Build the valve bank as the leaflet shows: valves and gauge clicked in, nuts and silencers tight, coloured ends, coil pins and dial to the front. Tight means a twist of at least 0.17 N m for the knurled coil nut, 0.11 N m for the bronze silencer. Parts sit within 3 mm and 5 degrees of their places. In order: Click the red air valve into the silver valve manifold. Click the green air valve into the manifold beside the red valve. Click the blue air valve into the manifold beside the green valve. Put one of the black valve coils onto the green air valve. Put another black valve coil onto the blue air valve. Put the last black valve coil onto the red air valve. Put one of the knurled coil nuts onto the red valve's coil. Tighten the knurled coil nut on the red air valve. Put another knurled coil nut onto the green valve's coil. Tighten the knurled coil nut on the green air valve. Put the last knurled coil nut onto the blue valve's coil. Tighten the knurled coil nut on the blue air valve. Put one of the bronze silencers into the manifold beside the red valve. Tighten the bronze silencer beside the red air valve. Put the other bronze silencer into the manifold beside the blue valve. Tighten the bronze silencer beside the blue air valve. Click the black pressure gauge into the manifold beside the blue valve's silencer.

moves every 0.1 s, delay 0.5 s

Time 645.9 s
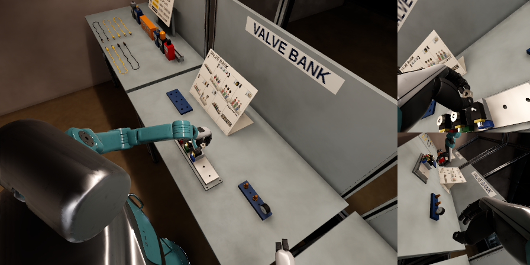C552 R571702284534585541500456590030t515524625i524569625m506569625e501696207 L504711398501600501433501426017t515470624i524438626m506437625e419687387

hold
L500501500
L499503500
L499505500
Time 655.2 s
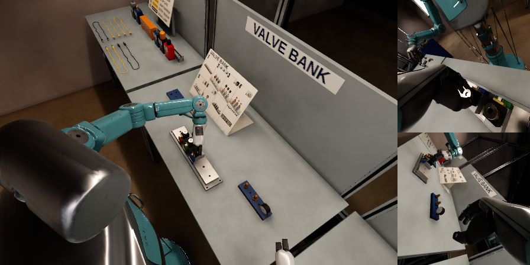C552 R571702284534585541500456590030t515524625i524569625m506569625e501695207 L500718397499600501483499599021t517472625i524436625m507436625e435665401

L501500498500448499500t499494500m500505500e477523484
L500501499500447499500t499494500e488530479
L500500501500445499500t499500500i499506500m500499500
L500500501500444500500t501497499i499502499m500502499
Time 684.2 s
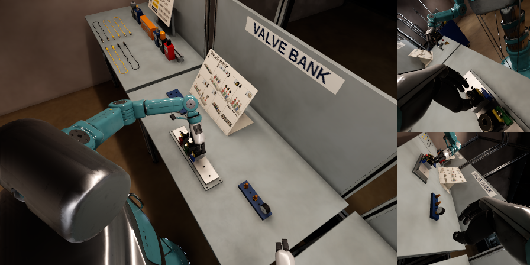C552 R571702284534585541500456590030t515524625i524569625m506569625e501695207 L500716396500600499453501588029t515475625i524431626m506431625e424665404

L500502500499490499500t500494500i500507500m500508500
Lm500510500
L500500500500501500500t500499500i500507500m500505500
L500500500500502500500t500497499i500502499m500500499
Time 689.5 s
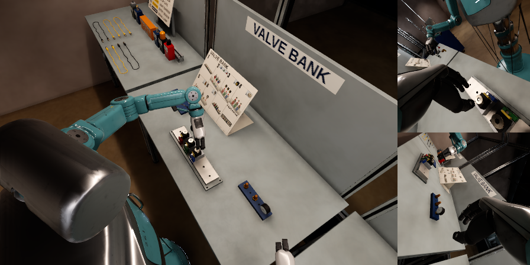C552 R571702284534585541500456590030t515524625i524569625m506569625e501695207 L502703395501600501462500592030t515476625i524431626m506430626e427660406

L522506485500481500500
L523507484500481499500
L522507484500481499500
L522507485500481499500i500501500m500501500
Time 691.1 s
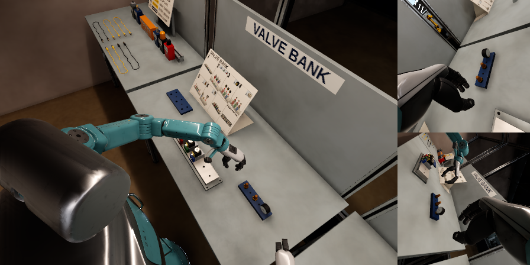C552 R571702284534585541500456590030t515524625i524569625m506569625e501695207 L539713370500600500400500508028t516474625i524432626m506432626e445672392

L519513488501482500500
L515516490501483500500
L508516494500487500500
L502515498500492499500
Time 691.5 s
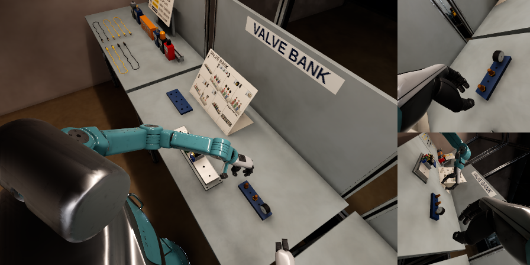C552 R571702284534585541500456590030t515524625i524569625m506569625e501695207 L548717364500600500402500479027t515474625i524432626m506432626e454675382

L500509500501496499500
hold
L500501500500500500500
hold
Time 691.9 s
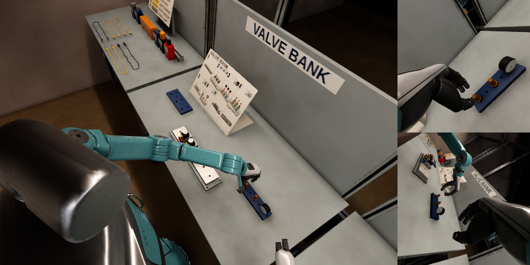C552 R571702284534585541500456590030t515524625i524569625m506569625e501695207 L556723359499600500411499454026t515474625i524433626m506432626e463677370

hold
L500503501
L500506501
L501511501e501499500
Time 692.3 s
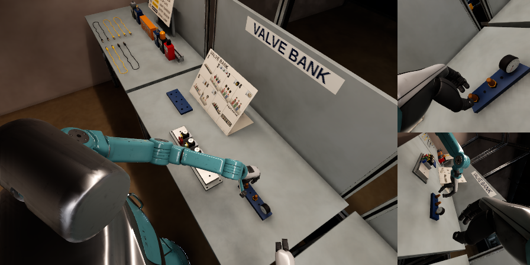C552 R571702284534585541500456590030t515524625i524569625m506569625e501695207 L556726359500600501414500450026t515474625i524433626m506432626e464678367

L501515501
L501515501
L500512500t500497500i500504500m500504500
L500507500t500495500i500507500m500506500
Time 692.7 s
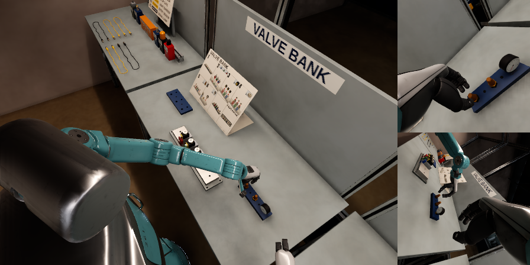C552 R571702284534585541500456590030t515524625i524569625m506569625e501695207 L556727359500600500414500450026t515474625i524433626m506432626e464678367

L500505500t500495500
Lt500495500i500507500m500506500
Lt500495500i500507500m500506500
Lt500501500i500507500m500506500
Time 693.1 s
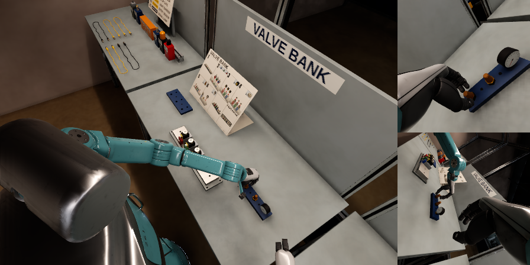C552 R571702284534585541500456590030t515524625i524569625m506569625e501695207 L556733359500600500414500450026t515474625i524433626m506432626e464678366

Lt500498499i500503499m500502499
Lt501492498i499504498m500503498
Lt501490497i499502498
Lt501490498i499503499m500503499
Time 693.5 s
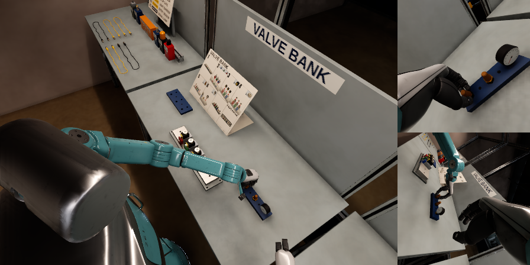C552 R571702284534585541500456590030t515524625i524569625m506569625e501695207 L556735359500600500414500450013t515468625i524440626m506439626e464679365

Lt501490498i499504499
Lt501490498i499506499m500505498
Lt501489497i499506498m500506497
Lt501488496i498506498
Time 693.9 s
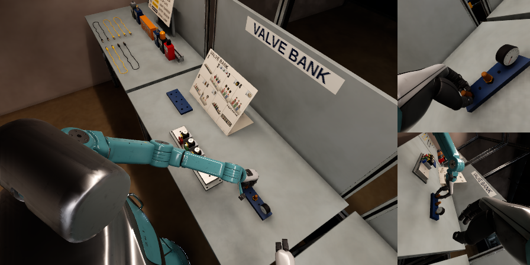C552 R571702284534585541500456590030t515524625i524569625m506569625e501695207 L556735359500600500414500450010t515468625i524443626m506442626e464679365

L500498500
L500494500t501486496i498507498m499507497
L500485500500499500500t502486495i499507497m499508496
L500477500500498500500t502486496
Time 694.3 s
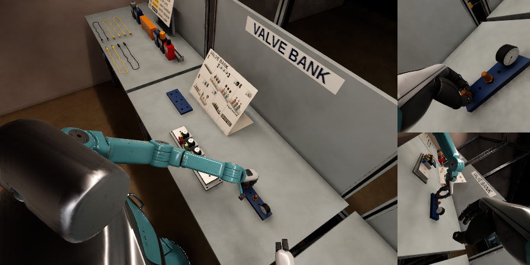C552 R571702284534585541500456590030t515524625i524569625m506569625e501695207 L556735359500600500414500450010t515467625i524443626m507441626e464679365

L501465500500494500500
L500455501500489500500i498506498
L494450506500486500500t503485495i498506498
L487452513500485501500t503484495i498507498m499509496e503488512
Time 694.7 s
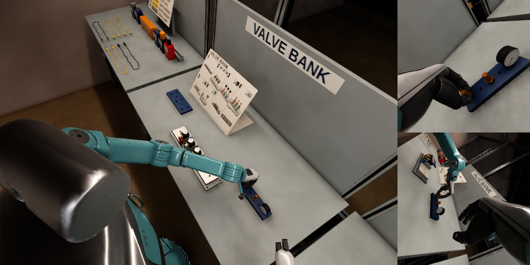C552 R571702284534585541500456590030t515524625i524569625m506569625e501695207 L556733359500600500414500450009t514466624i524443626m507441626e464678365

L477462524500485501500t503482494i498509497m499510496e495493520
L468474532500485501500t503482493m499511495e485500524
L462485537500484501500e478504524
L461490539500484501500
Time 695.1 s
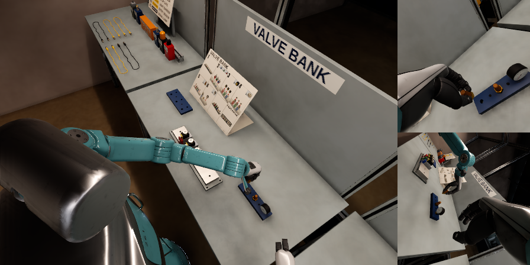C552 R571702284534585541500456590030t515524625i524569625m506569625e501695207 L556717360501600500420501440008t514466624i524444625m507441626e466676367

L460495540500485501500
L460498540500485501500
L460500540500484501500
L460500540500484501500
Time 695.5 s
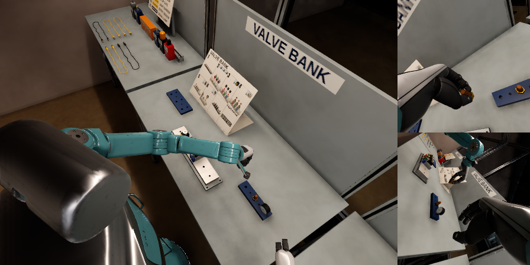C552 R571702284534585541500456590030t515524625i524569625m506569625e501696207 L545702370500600500435500424007t515465624i524444626m506441626e463673375

L460500540500485500500e470501519
L461500539500485500500e469499519
L461501539500485501500t502488497i498507498m500509496e470498516
L461501539500484501500e470498514
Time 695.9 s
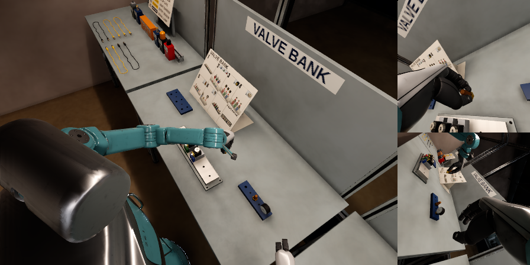C552 R571702284534585541500456590030t515524625i524569625m506569625e501695207 L528700387500600500454500411007t515465624i524444626m506441626e452676384

L460501539500484501500
L461502539501485500500t502487496m500508496
L461505539501485500500
L461509539500485501500
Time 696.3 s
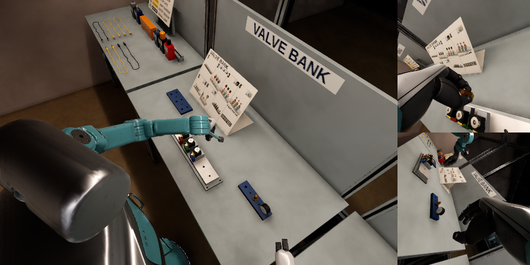C552 R571702284534585541500456590030t515524625i524569625m506569625e501695207 L511700404501600500475500403007t515465624i524444626m506441626e438677392

L463515537500485501500
L467523533500485500500e477498502
L477535523501485500500e487505496
L488544512501485500500i498507497m500509496e499512490
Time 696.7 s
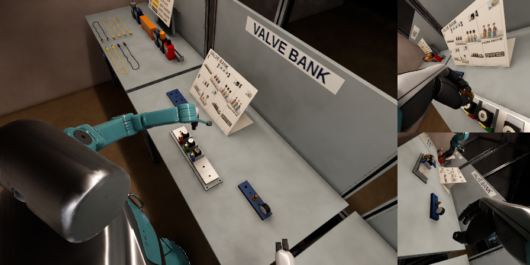C552 R571702284534585541500456590030t515524625i524569625m506569625e501696207 L494701420501600500498500400008t515466624i524444626m506441626e425676397

L497544503500489500500t502484495e505515489
L500535500500493500500t502482494i498508496m500510495e506512490
L500523499i498509496m500511494e504507493
L500512499501499500500
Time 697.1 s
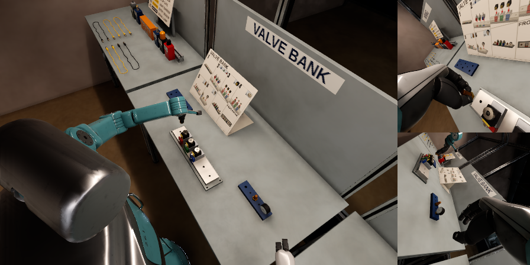C552 R571702284534584541500456590030t515524625i524569625m506569625e501695207 L478711436500600500523500403008t515466624i524444626m506441626e412676398

L500505499t502487496i498506498m499509496
hold
hold
hold
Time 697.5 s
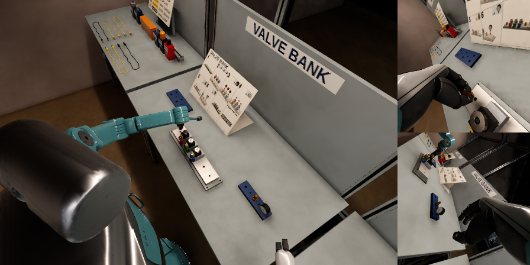C552 R571702284534585541500456590030t515524625i524569625m506569625e501696207 L477726437500600499534499406008t515466624i524444625m506441626e414680394

hold
hold
L500499500
hold
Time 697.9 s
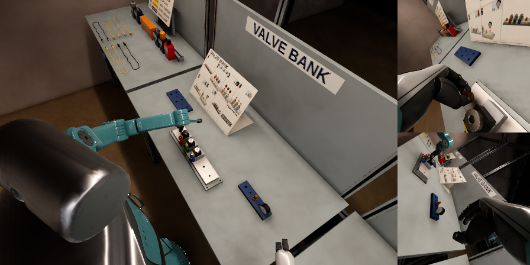C552 R571702284534585541500456590030t515524625i524569625m506569625e501695207 L477728436500600500535500406008t514466624i524444626m506441626e414681393

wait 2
Le503505496
L501499500e506515486
Le510521478
Lm500509495e512522474
Lt502485495i499507498m500510495e514520473
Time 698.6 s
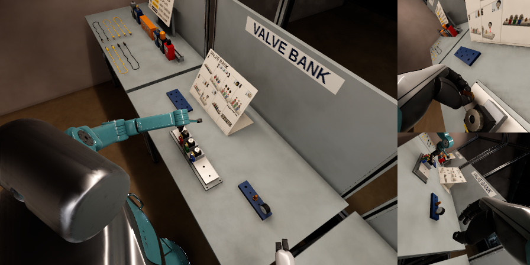C552 R571702284534585541500456590030t515524625i524569625m506569625e501695207 L477728436500600500534500406008t514466624i524444626m506441626e414681393

Lt503483494i499508497m500511494e516518473
Lt502485495m500510495e518516472
L500501500t502488496i498506498m500509495e520514471
Lt502487496m499510495e520510474
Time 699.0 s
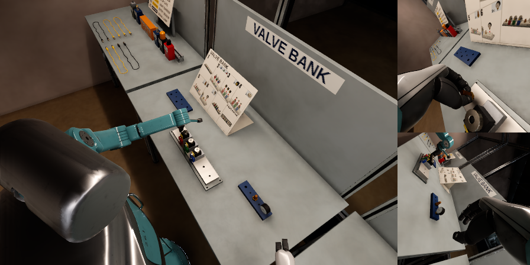C552 R571702284534585541500456590030t515524625i524569625m506569625e501695207 L477727436500600500534500406008t514466624i524444626m506441626e417686388

Lt503484494i498507497m499511494
Lt502485495i498507497m499510495
Lt502487496i499506498m500509496
hold
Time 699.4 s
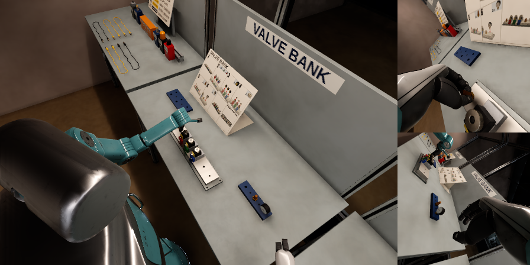C552 R571702284534585541500456590030t515524625i524569625m506569625e501695207 L477727436500600500534500406008t515466624i524445625m507441626e425696373

hold
L499501500
L498503501
L497504501500499500500
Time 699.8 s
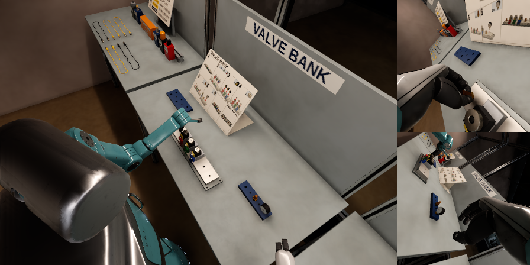C552 R571702284534585541500456590030t515524625i524569625m506569625e501695207 L477727436500600500534500406008t515466624i524444625m506441626e428697370

L498503500
L500503500
L500504500
L500504500
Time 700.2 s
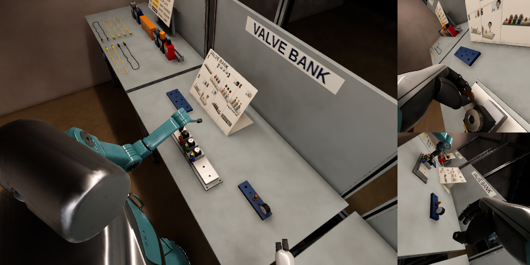C552 R571702284534585541500456590030t515524625i524569625m506569625e501695207 L477728437500600500534500406008t515466624i525445626m506441626e428697370

L500503500
L500503500
Lt502485495m499510495
Lt503483494i498507497
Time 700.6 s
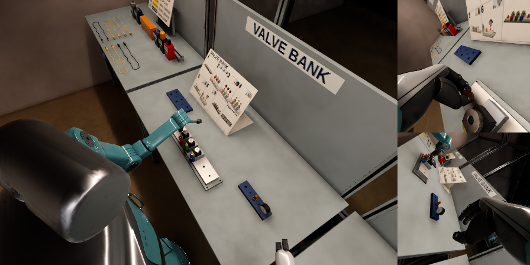C552 R571702284534585541500456590030t515524625i524569625m506569625e501695207 L476729437500600500535500406008t515466624i525445626m506441626e428697370

Lt503482494i497508497m499511494
hold
L499502500499505500500t502481493i498507497
L499502500499523500500
L499502500500541500500
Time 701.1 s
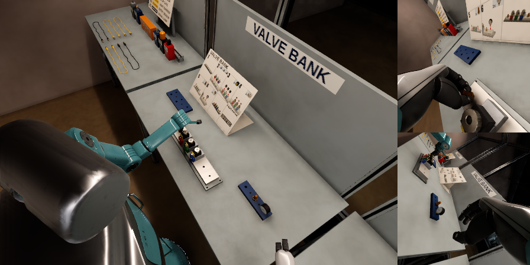C552 R571702284534585541500456590030t515524625i524569625m506569625e501695207 L476730437500600500535500406008t515466624i525445626m506442626e428697369

L499502500500550500500
L499502500499552500500
L499502500499552500500
L499502500500552500500
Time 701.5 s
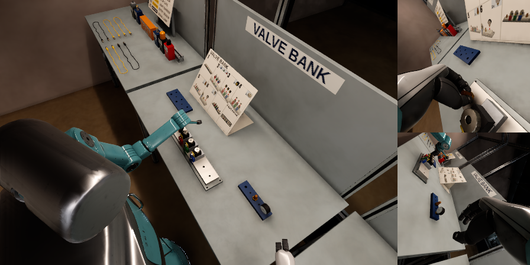C552 R571702284534585541500456590030t515524625i524569625m506569625e501695207 L476730437500600500529500404008t515467624i524445625m505442625e424698370

L499502500500552500500
L499502501499552500500
L499502501499551500500t500481493e496473530
L499502501499551500500
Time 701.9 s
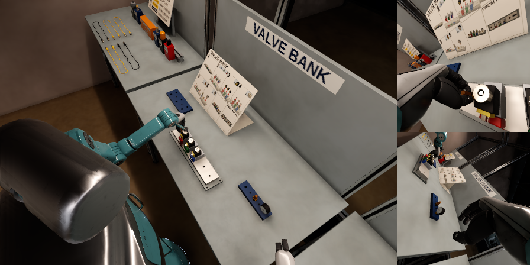C552 R571702284534584541500456590030t515524625i524569625m506569625e501695207 L476730437500600500459500409008t516466624i524445625m505442625e404694376

L499502501500552500500
L499501501500547499500t499487496i499505498m500507497
L500498501500528499500t500496499i500502499m500502499
L500496501500505500500t500501500i500499500m500499500
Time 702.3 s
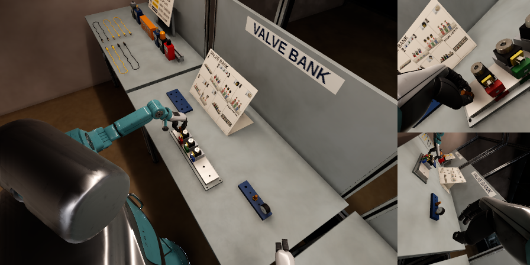C552 R571702284534584541500456590030t515524625i524569625m506569625e501695207 L476730436499600500407499463008t516466624i524445625m505442625e396683389

L500497501500479501500t500502500
L500498501500460501500t500502500i499498500m500498500e471510485
L500499500500451500500t500503500i499498500m500497500
L500500500500449499500t500504500i500493500m500495500e482518477
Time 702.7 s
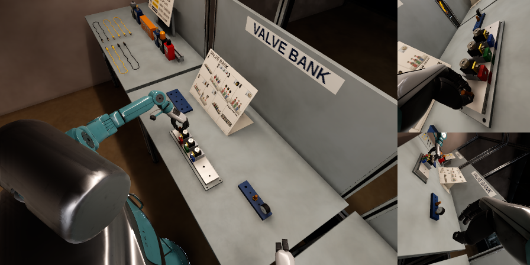C552 R571702284534585541500456590030t515524625i524569625m506569625e501696207 L476730436500600500403500525008t516466624i524445625m505442625e403677396

L500500500500449499500t499503500i500492499m501496500
L500500500500449500500t499495500i499500500m501503501
L500500500500448500500i499500500m501504500
L501500500501448500500t500494500i500499500m501505500
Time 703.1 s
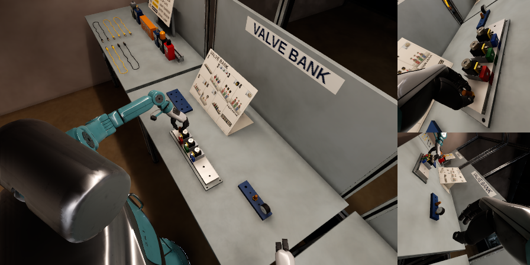C552 R571702284534585541500456590030t515524625i524569625m506569625e501695207 L476730436499600500400499493012t516469624i524442626m505441625e396680392

L501501500500448501500m500506500
L501501499500448501500t500499499m500505500
L501501499500449501500m500505500
L502501499500458501500t501497499
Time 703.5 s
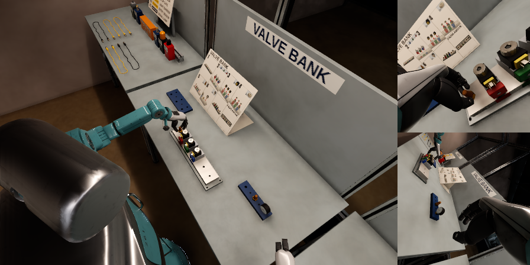C552 R571702284534585541500456590030t515524625i524569625m506569625e501695207 L476729437500600499425499434020t516471625i524435625m506437625e396687384

L502500499500495501500t502490497i499503499m500503498
L502501499500531501500t503483495i499506498m499506496
L501501499499548501500t504479493i499508498m499509495
L501500500499552501500t502480494
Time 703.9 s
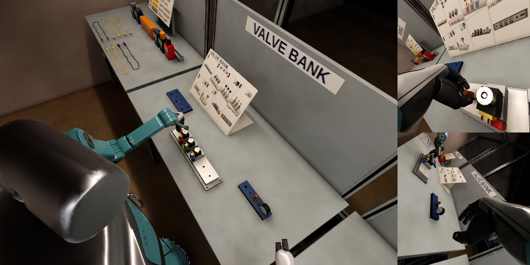C552 R571702284534585541500456590030t515524625i524569625m506569625e501695207 L476729437501600500492500400013t514468625i524435625m506444626e412696374

L502500501500553500500t500482494m500510495
L502500500500552499500t499483494
L502500500499552500500
L502501499499552500500t498483494
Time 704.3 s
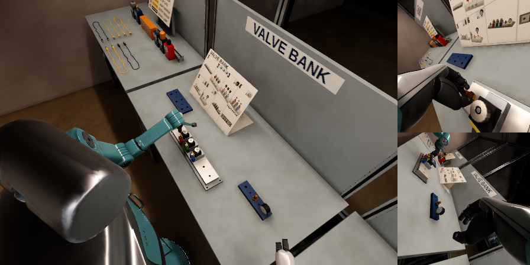C552 R571702284534585541500456590030t515524625i524569625m506569625e501695207 L476729437500600500505500400011t515467624i523437624m506445626e417697372

L502501499499551500500
L501500498499551500500
L501500498499551500500e527486519
L501500498499547499500t499488496i499502499m499508496
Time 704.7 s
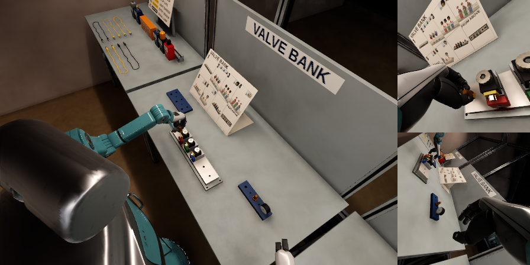C552 R571702284534584541500456590030t515524625i524569625m506569625e501695207 L475729437500600501435500424007t517465624i523440624m506444626e398690381

L501500498499528499500t500497499i500501500m500502499
Lt500501500i500499500m500499500
Lt500502500i500499500m500498500
Lt500502500i500498500m500497500
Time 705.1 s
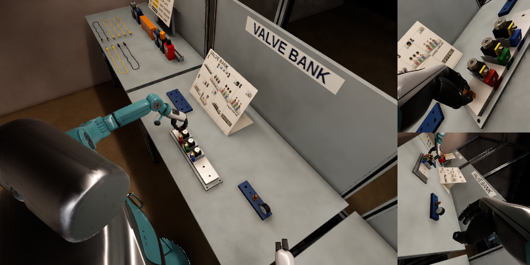C552 R571702284534585541500456590030t515524625i524569625m506569625e501695207 L476729437499600501400499499007t516465624i523440624m507444626e399677395

Lt500502500i500497500m500497500
Lt501503500i500496500m500496500
Li500499500
Lt500502500i500501500m500497500
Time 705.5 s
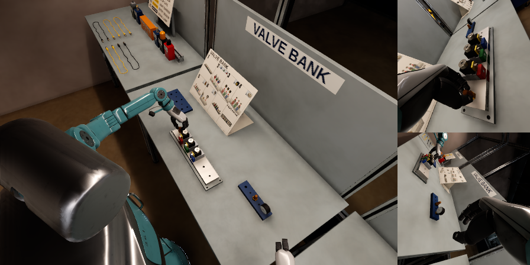C552 R571702284534585541500456590030t515524625i524569625m506569625e501695207 L476729437501600500405501533009t516466624i523440624m506444626e405675398

L499500500i500501501m500495500
L499501500i500500501m500496500
Lt499500500i500499501
Li500499501
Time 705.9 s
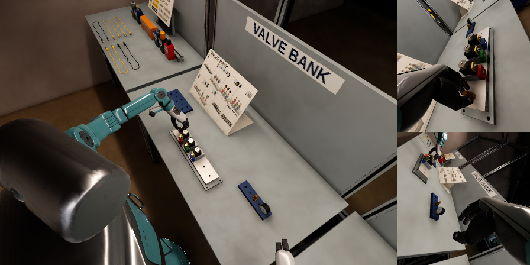C552 R571702284534585541500456590030t515524625i524569625m506569625e501695207 L476729437500600500405500532015t516469625i523437624m506440626e405675398

hold
hold
L500500500500487500500i500499500
L500500500500467501500
L499500500500454501500
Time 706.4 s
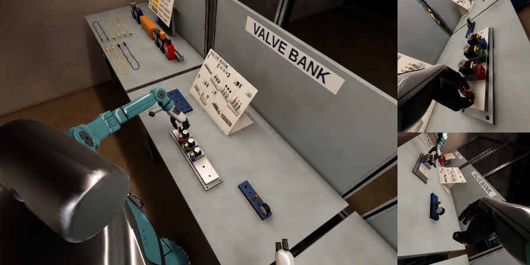C552 R571702284534585541500456590030t515524625i524569625m506569625e501695207 L476730437500600500405500532020t515471624i523436625m506435626e405676397

L500499500500450500500e474513482
L501499500500449499500
L501500500500449499500t500499500i500501500m500502500
L500500500501449500500t500495500i500505500m500506500e517530471
L500500500501448500500
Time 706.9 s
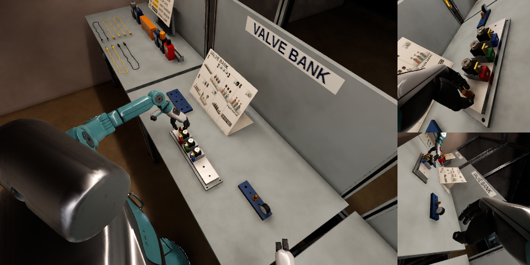C552 R571702284534585541500456590030t515524625i524569625m506569625e501695207 L476730437498600500400498492021t515471624i523435625m506435626e396677394

L501500500500448500500t500495500i500505500m500506500
L501500500500448501500t500495500i500506500m500506500
L501501500500449501500t500500499m500506500
L501501499500449501500t501500499m500506499
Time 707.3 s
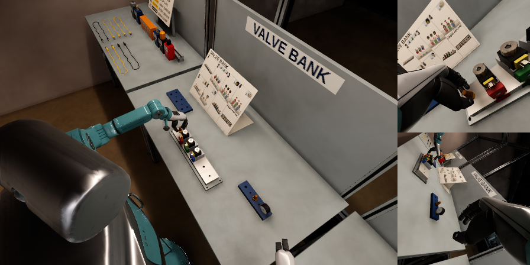C552 R571702284534585541500456590030t515524625i524569625m506569625e501695207 L476730437500600499432499427018t515470625i523436626m506436626e396687384

L501500499500475501500t502495499m500502499
L502500499500516501500t503486497i499504498m500503498e485499506
L501501499500543501500t503480494i499507497m499506496
L500501499500551501500t503479494i499508497m499508496
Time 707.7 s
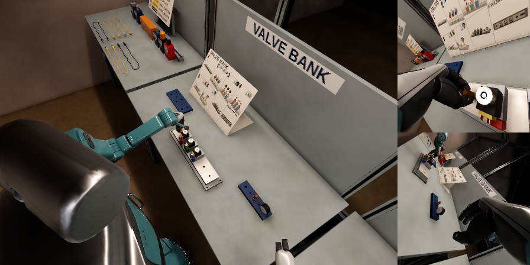C552 R571702284534585541500456590030t515524625i524569625m506569625e501695207 L476729437501600500501500400010t513468625i524442626m506444626e414696374

L501501500499552500500t502479493i498510496m499509495
L501500500499552500500
L501501500499552500500
L500501499499551500500t502481493
